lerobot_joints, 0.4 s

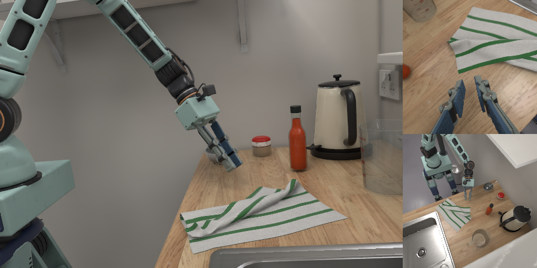R joints -25 26 9 118 -65 38 -65, 522 158 984, 50 -27 -83, -48 -88 0, 22. Torso joints 389. Camera 571 -672 1225, -14 97 -20, 99 12 -11
{"j1.pos": -25.5, "j2.pos": 25.6, "j3.pos": 9.2, "j4.pos": 117.8, "j5.pos": -64.6, "j6.pos": 37.8, "j7.pos": -64.9, "grip.pos": 16, "t1.pos": 388.7}

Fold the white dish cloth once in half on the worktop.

{"j1.pos": -24.8, "j2.pos": 26.6, "j3.pos": 8.6, "j4.pos": 117.1, "j5.pos": -65.7, "j6.pos": 36.6, "j7.pos": -65.3, "grip.pos": 16, "t1.pos": 388.6}
